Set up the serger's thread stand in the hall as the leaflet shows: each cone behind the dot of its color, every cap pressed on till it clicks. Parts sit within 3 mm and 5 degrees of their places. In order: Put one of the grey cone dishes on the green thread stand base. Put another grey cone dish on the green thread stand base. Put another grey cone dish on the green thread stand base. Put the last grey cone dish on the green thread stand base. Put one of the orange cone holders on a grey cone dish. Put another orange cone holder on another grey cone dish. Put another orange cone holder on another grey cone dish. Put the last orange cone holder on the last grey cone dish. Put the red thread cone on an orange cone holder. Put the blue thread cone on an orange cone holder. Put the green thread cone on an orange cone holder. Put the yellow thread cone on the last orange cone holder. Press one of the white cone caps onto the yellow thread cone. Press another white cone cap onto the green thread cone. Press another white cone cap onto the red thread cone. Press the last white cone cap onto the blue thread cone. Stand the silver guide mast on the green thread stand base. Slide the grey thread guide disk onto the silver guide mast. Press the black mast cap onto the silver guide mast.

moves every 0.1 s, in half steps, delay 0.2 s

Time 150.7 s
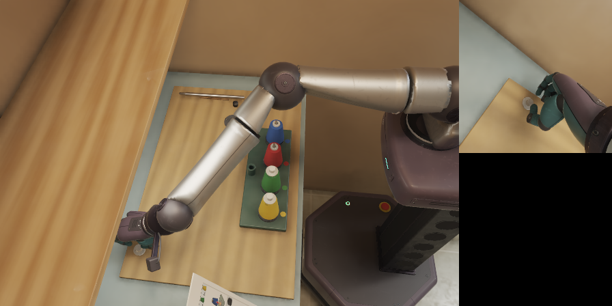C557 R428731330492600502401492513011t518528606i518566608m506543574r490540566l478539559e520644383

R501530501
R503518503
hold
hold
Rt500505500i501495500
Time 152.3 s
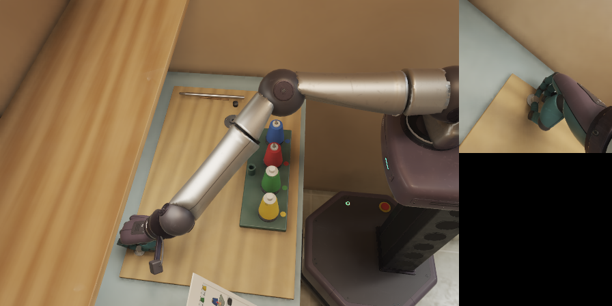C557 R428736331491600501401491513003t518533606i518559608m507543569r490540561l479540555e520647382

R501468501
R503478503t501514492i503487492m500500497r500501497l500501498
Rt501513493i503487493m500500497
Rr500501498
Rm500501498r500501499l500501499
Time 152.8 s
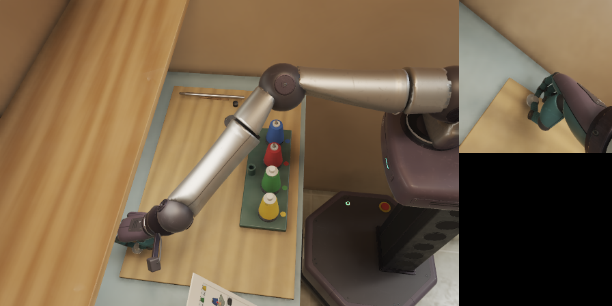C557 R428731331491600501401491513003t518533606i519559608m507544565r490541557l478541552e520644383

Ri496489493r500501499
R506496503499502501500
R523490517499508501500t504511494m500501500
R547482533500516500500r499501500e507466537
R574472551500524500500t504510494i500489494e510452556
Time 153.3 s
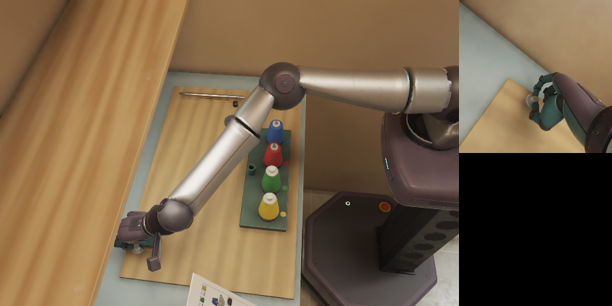C557 R429731331491600501401491514002t516534606i521559608m507545563r490542556l478542551e520642384

R592466562500530500500e517440563
R602464569500532500500e522432559
R605464572500534497500i499489494e526432555
R606464571500534497500t502510495e528436551
R606462571500534497500i500490494e531440548
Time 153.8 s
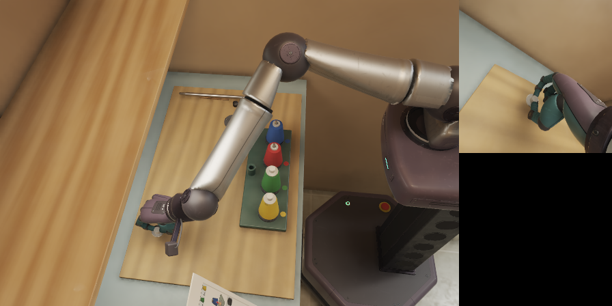C557 R446724343490600502406490533003t518534606i521559608m507545563r489543556l478542551e524629397

R606462571501534499500e532444547
R605464572501534499500
R606464571501534499500
R606464571500534497500
R606462571500534497500
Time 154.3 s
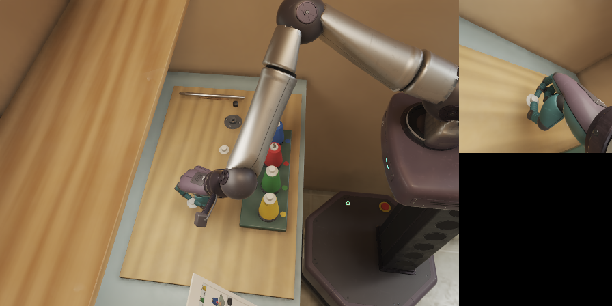C557 R472716360492600505420491559003t520533606i519559608m507545563r489543556l478542551e532615408

R605462572500534497500e547452539
R605462569501534499500e548454540
R605464569501534499500
R605464569501534499500
R605466572501534499500
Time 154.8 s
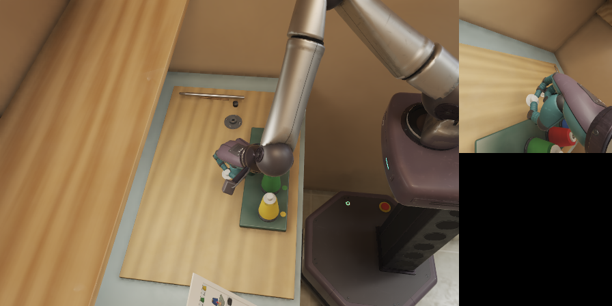C557 R495707376493600506437491577003t520533606i519559608m507545563r489543556l478542551e543604417

R602478569499534499500
R595494565499532499500e545478532
R576512550499526499500e524496526
R554520535501518499500e508508517
R530516518501510499500e498508507
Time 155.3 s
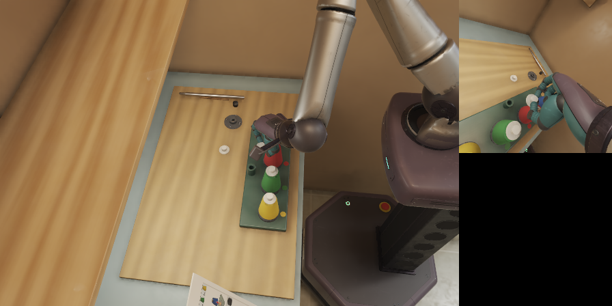C557 R517704390495600507458491590003t520533606i519559608m507545563r489543556l478542551e554596424

hold
R506500503
hold
hold
R501508501
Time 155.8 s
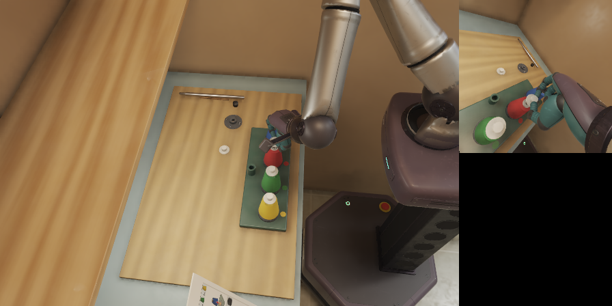C557 R521706393496600508462491592003t520533606i519559608m507545563r489543556l478542551e554597425

R501516501t499510494
R501522501
R501522501
R501522501t500509496
R501522501t501511495i502488493
R501520501t500507496i501492495
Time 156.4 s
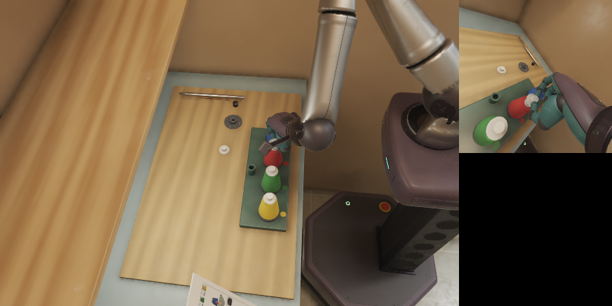C557 R520711393496600508462491592003t518534606i519559608m507545563r489543556l478542551e551600425

R501522501t501508496i501490495
R501520501t501510495i502489494
Rt501513495i503485493
Rt501513495
Ri502484492
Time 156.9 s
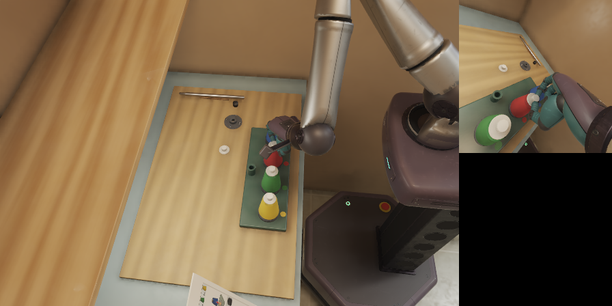C557 R521712393496600508462491592003t519534604i519560607m507545563r489543556l478542551e550602425

hold
R501516504
R500510503
R500504503t501510496i501488494
R500502503t500503499i500496499
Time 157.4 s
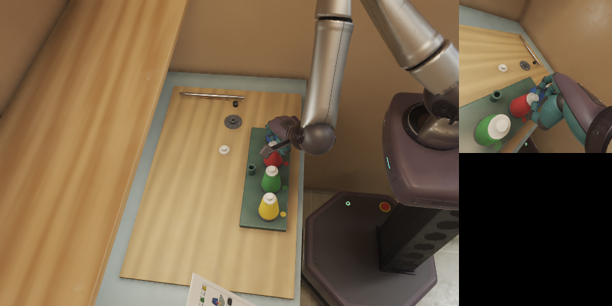C557 R521712393496600508462491592003t519534604i520560607m507545563r489543556l478542551e550601425

R500496503t500499500i500501500
R500480503t500497500i500503500
R497464503t500495501i500505500e525476507
R487460507500496500500
R471470513500492500500t499498500i499502500m500499503r500499502l500499501
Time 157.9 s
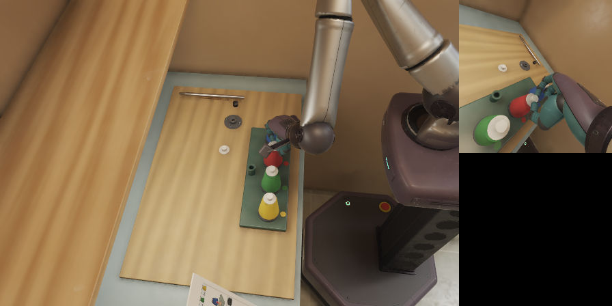C557 R520709393496600508462491592008t519531605i520563607m507545563r489543556l478542551e552599425

R445490523500484500500t499499500i498501500m500499506r500500504l500500503
R422508531500478500500m500500506r500499504l500499503
R409526537500474500500t500499501i499501500m500500506l501498506
R405542538500474500500t500499501m500499505r501497504e483542526
R412562535500474500500m500499504r501498504l500500503e473558527
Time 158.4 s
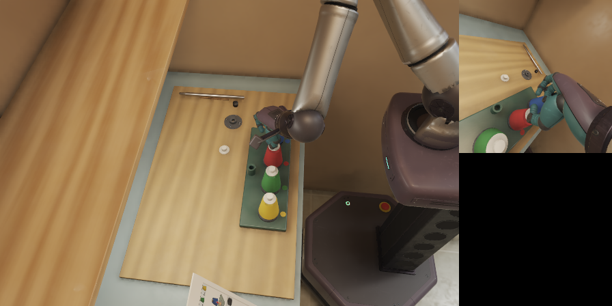C557 R509707397496600508453491588011t518528606i518565607m507544569r490542560l478541554e556598428

R421576532499476501500r500499504l500500502e466568523
R428582528500478503500l501500501e464570517
R437578526500482503500e467570514
R450564519501486501500
R467546514501490501500r500500501
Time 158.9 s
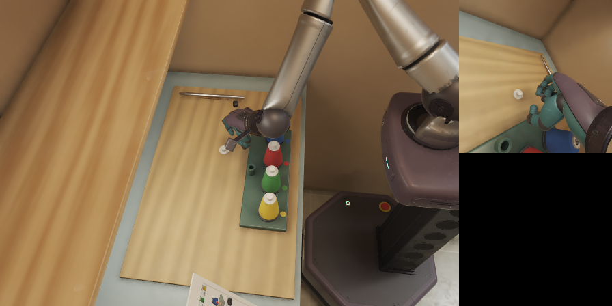C557 R490722405495600507437492578012t518528606i518566608m507543574r490540565l479539559e549612433

R483526508
R494510503499496501500
hold
hold
hold
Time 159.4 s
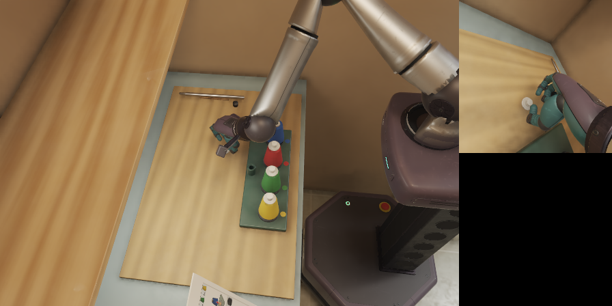C557 R484730408494600506433492573012t518528606i518566608m507543574r490540566l479540559e547617433

R501514499
R501526499501502501500
R501534499
R501530499
R503520500
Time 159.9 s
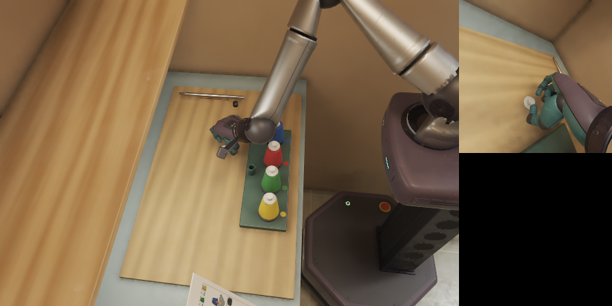C557 R484734407494600507433491574012t518528606i518566608m507543574r490540566l479540559e545620433

hold
hold
Rt500505500i500495500
hold
Ri501495500
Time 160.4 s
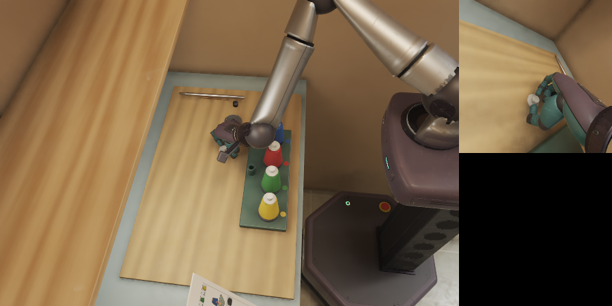C557 R484736407494600507433491574010t518529606i518565608m507543574r490540566l479540559e544622433

Rt500502500i501495500
Ri500498500
Rt500502498i500496498m500500499r500501499
Rt501508495i502491494m500500497r500500497l500500497
Rt502513493i503487492
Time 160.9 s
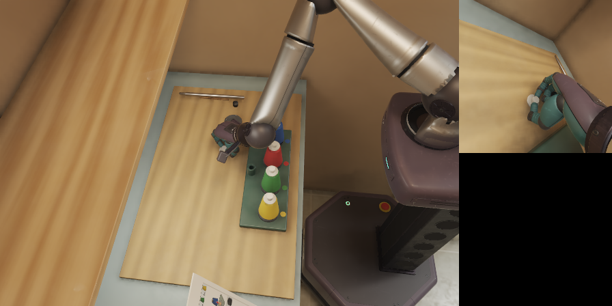C557 R484736407494600507433491574004t518532606i518560608m507543574r490540566l479540559e544622433

Rm500500497r500500497
Rt501515493i501486493m500500497r500500497l501501498
Rm500500497r500500497l501501498
Rt502515492i498486492m500500497r500500497l501501498
Rm500500497r500500497l500500498
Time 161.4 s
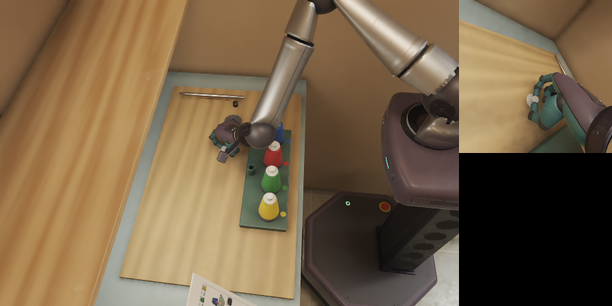C557 R484736407494600507433491574002t516533606i526558608m507544568r490540561l479540555e544622433

R500490500
R500478500t505513493i499487492m500500497r500501498l500500498
R500470500t504512493i500487493r500501498
R503470500i500488493m500501498l500501498
R503480500r500501499e508488503
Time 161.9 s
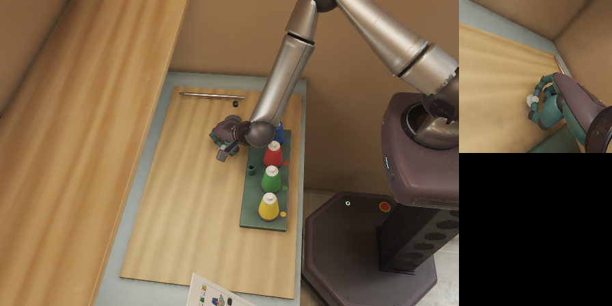C557 R483733407494600507433491574003t519533607i522559608m507544564r490541557l479541552e545620432

Rt502511494m500501499e505498506
Ri497488493r499502499
hold
hold
R521482502500504500500i500489494
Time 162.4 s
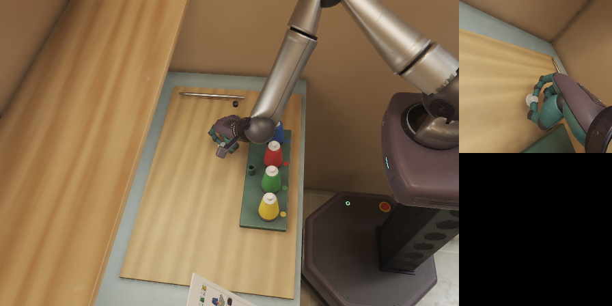C557 R484731407494600507433491574003t520533607i520559608m507545563r490542556l478542551e546619433

R541464506500508500500
R563442510500516500500
R577430510500520500500
R587426512500522500500e556430505
R593426512500524500500e562432505
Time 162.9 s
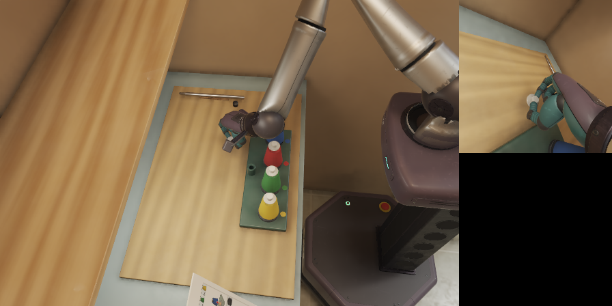C557 R495721409494600507441491580003t520533606i518559608m507545563r490543556l478542551e551610434

R597430514500524500500
R597436514499524499500
R590448512500522497500
R579462509500520497500e548456494
R562484508501516499500
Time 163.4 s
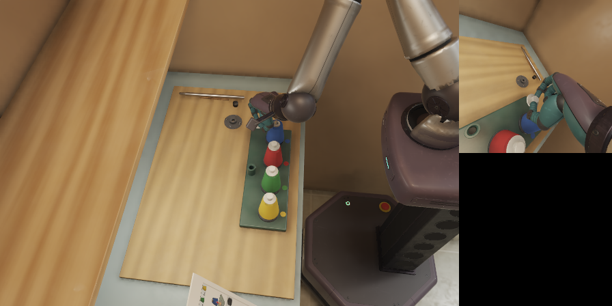C557 R514707412495600508455491589003t520533606i518559608m507545563r490543556l478542551e566594433

R545502508500512500500
R527508503
hold
hold
hold
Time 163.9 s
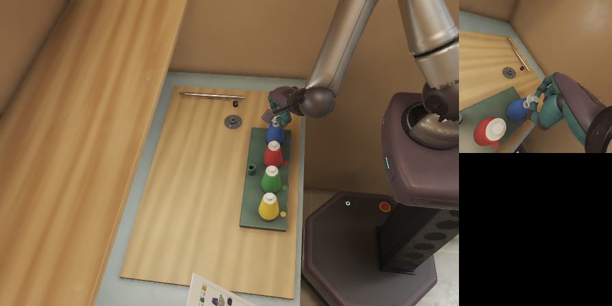C557 R523706413496600508462491592003t520533606i518559608m507545563r490543556l478542551e570592433

R501508501t499511495
R501516501
R501522499
R501522499
R501522499
R503522500
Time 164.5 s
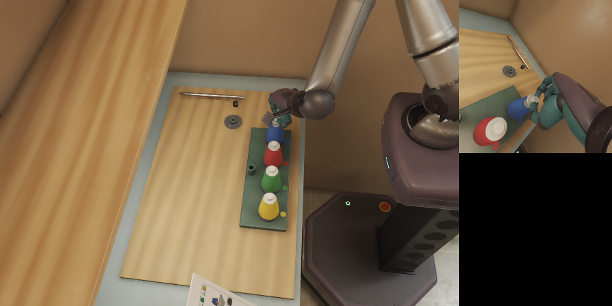C557 R523710413496600508462491592003t519533606i518559608m507545563r490543556l478542551e567595434

R503520500
R503522500
hold
R503520503t500512494i503486493
Rt500513494i503485493
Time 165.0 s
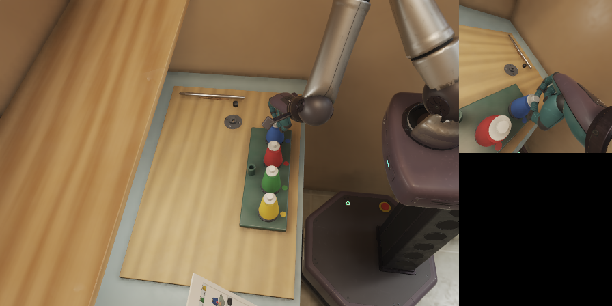C557 R523712413496600508462491592003t519534605i518560607m507545563r490543556l478542551e564597435

Rt500514494
hold
R503518503
R503510503
R503504503t500510496i502488495e500506506
R503502503t500504498i501496498
R503496503t500499500i500501500
R504478502t500497500i500503500
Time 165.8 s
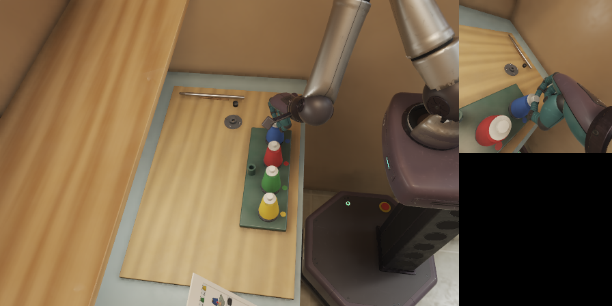C557 R523712413496600508462491592003t519534605i518559607m507545563r490543556l478542551e565597435

R503458500t499495500i499504500
R503446500
R503450500i500503500m500499503r500499502l500499502
R501466499i500502500m500499506r500499504l500499503
Rt500500501i500502500m500500507r501497505l501497504
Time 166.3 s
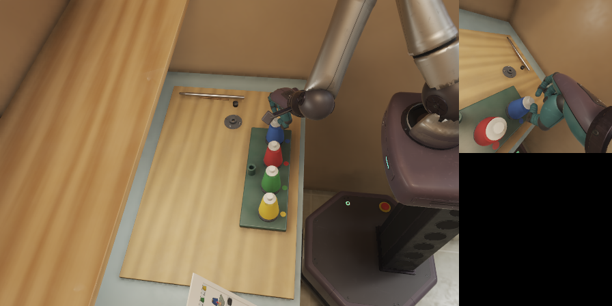C557 R523705413496600508462491592010t518529605i518564607m507545563r490543556l478542551e571589432

Rt499500501m500500506r500499506l501499505
Rm500500505
R501500501m500500504r500501503l500500503
Rr500500502
Rr500500502l500500502
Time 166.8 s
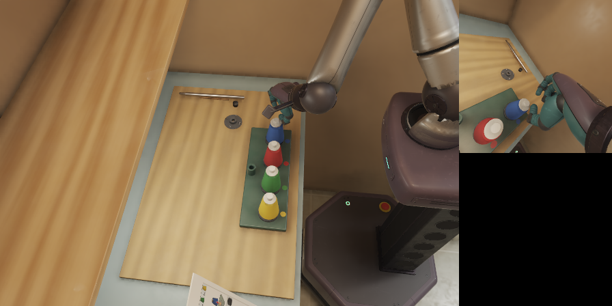C557 R523702413496600508462491592011t517528606i518566607m507544573r490541564l479539558e573588431

hold
R496500501500502500500
R487504507499504499500
R475508512497508497500
R465512518497510497500
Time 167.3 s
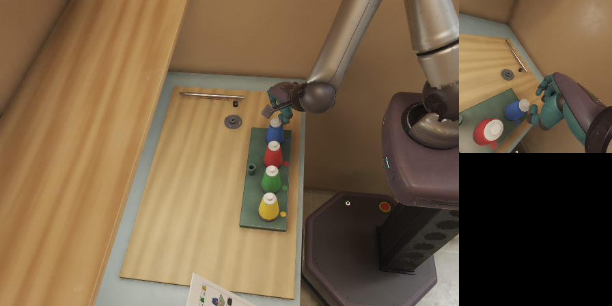C557 R521703413497600508463492593012t517528606i518566607m507544574r490541566l478539560e572588432

R454516524496514496500
R444520530494516497500
R436524537493520495500e464532506
R429528544493522495500e459536503
R424532551495522494500e453540499
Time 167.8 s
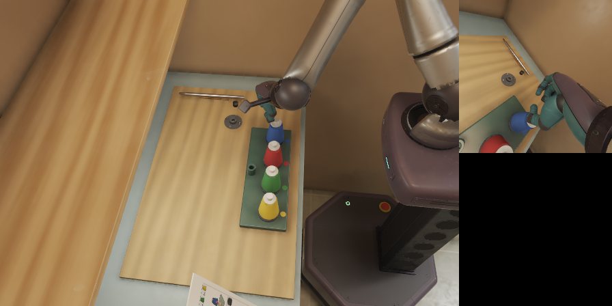C557 R511706419501600504473496596012t517528606i518566607m507544574r490541566l478539560e566594434

R421538556495522494500e450546499
R421540562493522495500e448548496
R419542566493524495500e445552493
R421542570494524497500e444554489
R422542572497522497500e445558485
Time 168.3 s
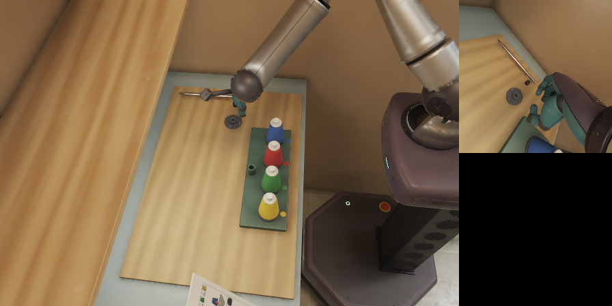C557 R493715432506600498491502600012t517528606i518566607m507544574r490541566l478539560e555604433

R425540572499518499500e446560482
R429536571500516500500e448558479
R432532568501514504500e450554475
R436526564503512506500e454552474
R440520558503510506500e459554476
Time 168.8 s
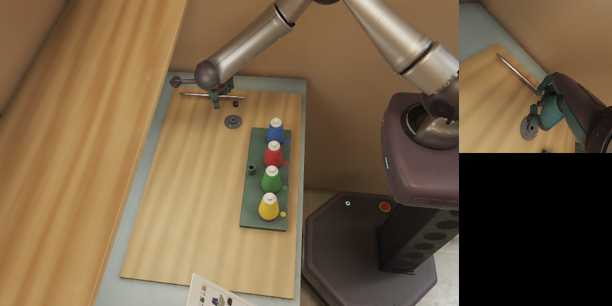C557 R476724448507600495506504600012t517528606i518566607m507544574r490541566l478539560e543617430

R443512553505508506500e463552474
R447508546505506506500e467550476
R453504538505502506500e470540473
R460500531504502507500e476532476
R466498523
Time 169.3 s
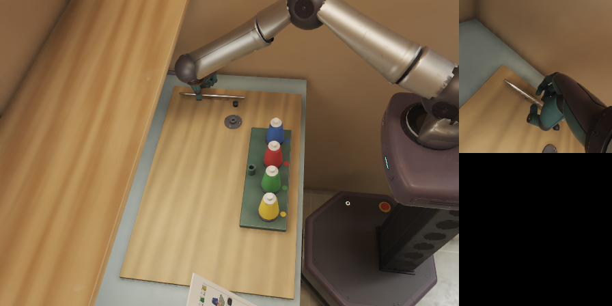C557 R463728460503600498512502599012t517528606i518566607m507544574r490541566l478539560e535628424

R474498516504500504500
R483498511
R493498507503500503500
hold
hold
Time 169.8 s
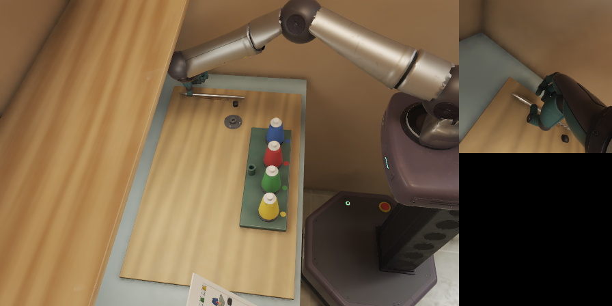C557 R457728464501600500512500599012t517528606i518566607m507544574r490541566l478539560e533633422

hold
R504514499
R504530499
R506542497
R504542499
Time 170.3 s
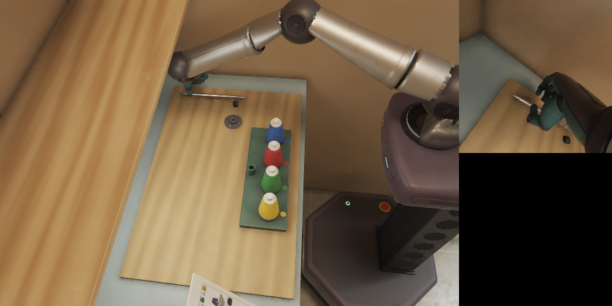C557 R457731464500600500512500599012t517528606i518566607m507544574r490541566l478539560e532634422

R503536497
R503530497
R501516499
R503508500
Rt500499500
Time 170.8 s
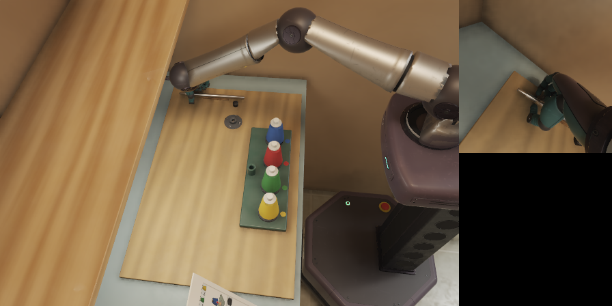C557 R457738464500600500512500599011t517528606i518566607m507544574r490541566l478539560e531640421

Rt500505500i500496501
hold
Rt500504501i500496501
Rt500499501i500496501
Rt500497500i500496501
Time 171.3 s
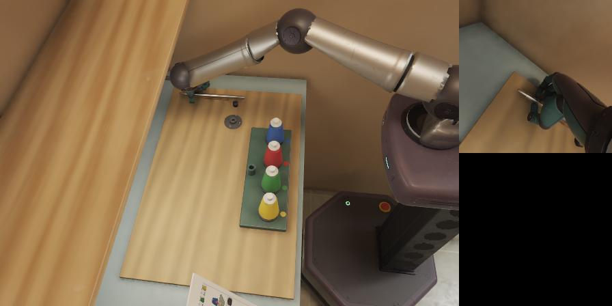C557 R457738464500600500512500599006t517532606i518563607m507544574r490541566l478539560e531640421

Ri500496501
Rt500501500i500499500
Rt501505499i501498499m500500498r500500498l501500499
Rt501508497i501495497m500500497r500500497l501500497
R502502496m500500497r500500497
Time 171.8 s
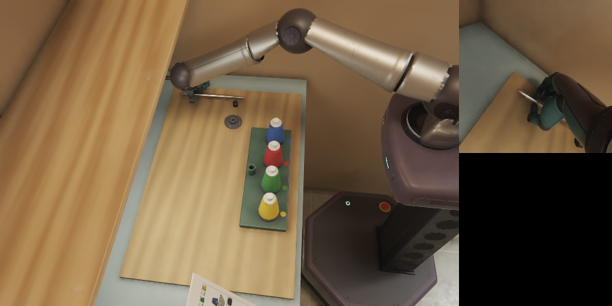C557 R457738464500600500512500599004t517533606i519558606m507544573r490541565l479539559e531640421

Rt501506498i501496499m500500497r500500497l501500497
R501496499m500500497r500500497
R501492499i501496499m500500497r500500497l500500498
R503482500t500505498i500495498m500500497r500500497l500500498
R506470500t500505498i500494498m500500497l500500498
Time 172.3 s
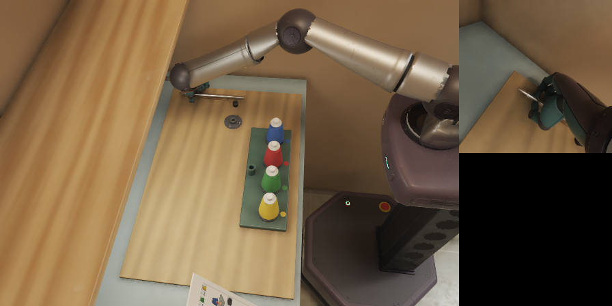C557 R457737464500600500512500599001t518535605i519557606m507544568r490540560l479539555e531640421

R508460500m500500497r500501497l500501498e504466499
R508456500
R510458499t501506497i501493497m500501498l500501498
R508462500
R507474499m500501498r499501499l500501499
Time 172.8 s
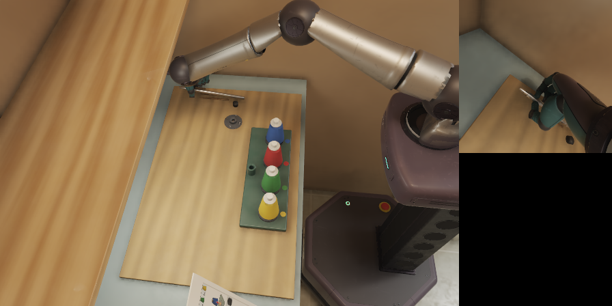C557 R458730464500600500512500599000t517535606i519557607m507544564r490541557l479541552e533632422

hold
hold
hold
R507482499t500505498i501494497r500501499
R513468499
R518454499500500503500
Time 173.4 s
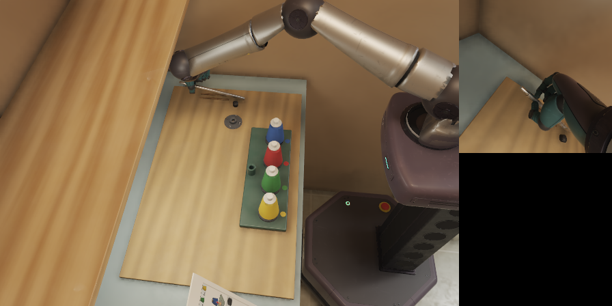C557 R459727464500600500512500599001t518535606i519557608m507545562r490542556l478541551e534629422

R521454497500500506500
R521454497501500513500
R524456497503500519500i501495497
R530458497505500526500
R533456494504500531500
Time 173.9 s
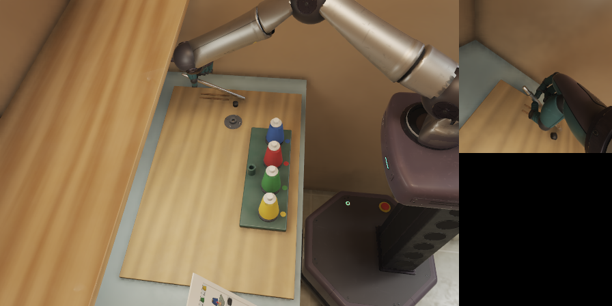C557 R463717463493600501512500599001t517535606i518557608m507545562r490543556l478542551e539616423

R537456496503500536500
R538456495504500537500
R541454495504500537500
R544450495503500536500
R544448495503500536500
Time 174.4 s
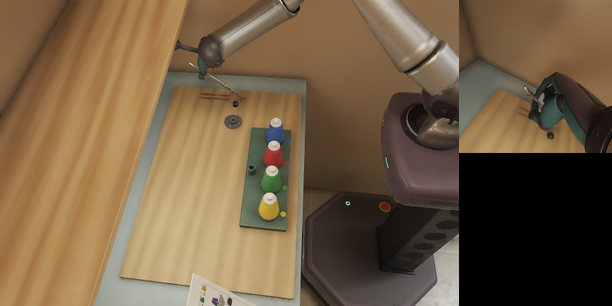C557 R470707463466594505512499599001t517535606i518557608m507545562r490543556l478542551e550599421

R546450493503500536500
R547454495503500536500
R547456495503500536500
R545460496504500537500
R543464493504500537500
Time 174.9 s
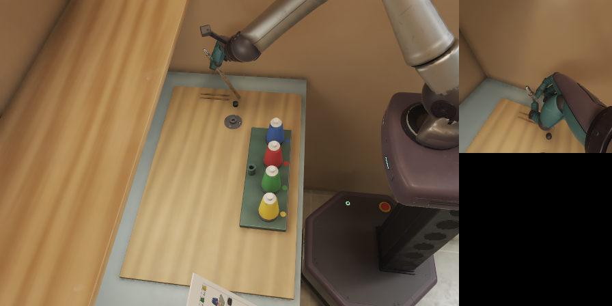C557 R478697462444583507512500599001t517535606i518557608m507545562r490543556l478542551e560586417

R541466495504500537500
R541468492504500537500
R542470486504500537500
R539472475503500536500
R537474452504500534500t501504499i501494496
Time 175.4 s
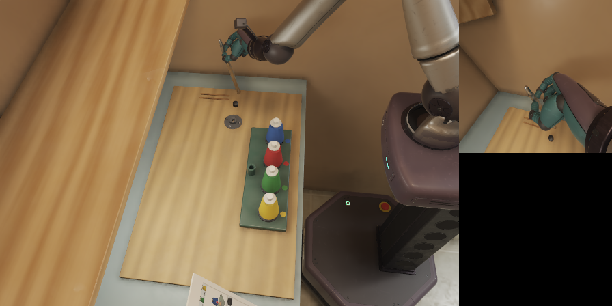C557 R486688460424564510512500599001t517535606i518557608m507545562r490543556l478542551e570583422

R537474428503500533500
R535476411504500531500
R532478402503500530500t500505498
R527482399503500524500t500506497i501493496
R520486398502500520500
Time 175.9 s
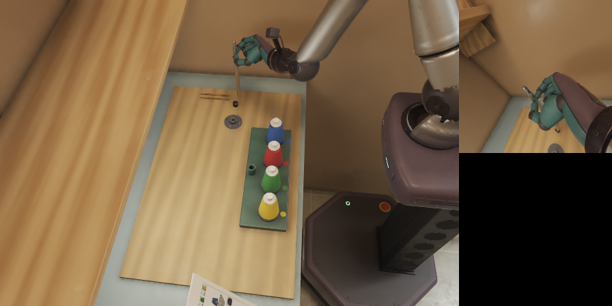C557 R494681445409540511512500599002t517534607i519556607m507545562r490543556l478542551e570583423

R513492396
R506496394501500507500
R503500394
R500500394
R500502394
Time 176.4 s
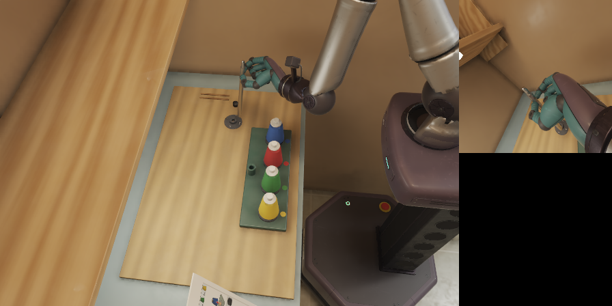C557 R497679423406531512513500599001t517534606i519556607m507545562r490543556l478542551e560586417

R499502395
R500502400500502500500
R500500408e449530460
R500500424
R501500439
